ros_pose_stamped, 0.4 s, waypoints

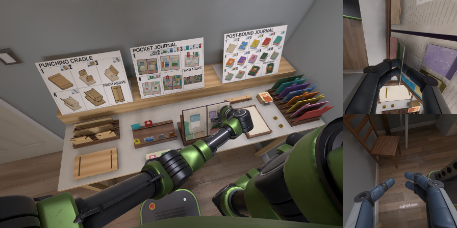R 59 -604 998, -71 -1 -71, 3 100 -4, 21, tips 0 -20 145, 12 18 147, -12 18 146. L 451 -356 956, 15 -6 -99, 99 6 15, 0, tips 0 8 145, 12 -7 146, -12 -6 146. Base. Camera 100 -16 1704, 52 -9 -85, -18 -98 0
right_pose: {position: {x: 0.0587, y: -0.6043, z: 0.9979}, orientation: {x: -0.020, y: -0.924, z: 0.012, w: 0.382}}
right_gripper: {position: 0.0212}
right_thumb: {thumb_x: 0.0000, thumb_y: -0.0199, thumb_z: 0.1452}
right_index: {index_x: 0.0115, index_y: 0.0185, index_z: 0.1466}
right_middle: {middle_x: -0.0115, middle_y: 0.0183, middle_z: 0.1461}
left_pose: {position: {x: 0.4506, y: -0.3556, z: 0.9565}, orientation: {x: 0.685, y: 0.724, z: 0.030, w: 0.078}}
left_gripper: {position: 0.0000}
left_thumb: {thumb_x: 0.0000, thumb_y: 0.0081, thumb_z: 0.1451}
left_index: {index_x: 0.0115, index_y: -0.0066, index_z: 0.1461}
left_middle: {middle_x: -0.0115, middle_y: -0.0064, middle_z: 0.1463}
base: {forward: 0.0000, left: 0.0000, turn_left: 0.000}

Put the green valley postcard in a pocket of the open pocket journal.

right_pose: {position: {x: 0.0588, y: -0.6043, z: 0.9979}, orientation: {x: -0.020, y: -0.924, z: 0.012, w: 0.382}}
right_thumb: {thumb_x: 0.0000, thumb_y: -0.0195, thumb_z: 0.1457}
right_index: {index_x: 0.0115, index_y: 0.0186, index_z: 0.1466}
right_middle: {middle_x: -0.0115, middle_y: 0.0185, middle_z: 0.1461}
left_pose: {position: {x: 0.4523, y: -0.3547, z: 0.9553}, orientation: {x: 0.685, y: 0.724, z: 0.030, w: 0.078}}
left_thumb: {thumb_x: 0.0000, thumb_y: 0.0022, thumb_z: 0.1424}
left_index: {index_x: 0.0115, index_y: -0.0029, index_z: 0.1446}
left_middle: {middle_x: -0.0115, middle_y: -0.0021, middle_z: 0.1447}
base: {forward: 0.0002, left: -0.0002, turn_left: 0.000}
